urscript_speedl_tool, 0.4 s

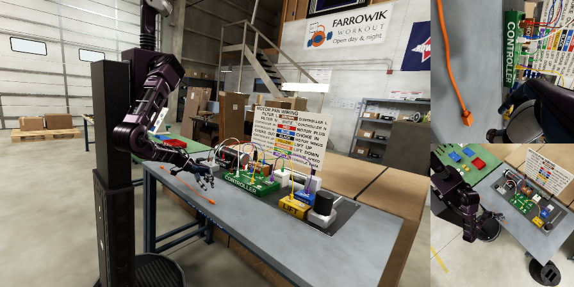R 4 396 818, 52 64 -57, 74 0 67, 15, tips 13 20 105, 13 59 105, 6 37 62, -9 34 56, -18 33 50. Base. Camera 463, 2 24 97, 100 -8 0

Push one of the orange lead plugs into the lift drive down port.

speedl(in_tool([0.051, 0.002, 0.099, -0.06, 0.02, -0.06]), a=5)
rq_move(208)
set_thumb([0.000, 0.000, 0.000])
set_index([0.000, 0.000, 0.000])
set_middle([0.000, 0.000, 0.000])
set_ring([0.000, 0.000, 0.000])
set_little([0.000, 0.000, 0.000])
set_base([0.000, 0.000, 0.000])
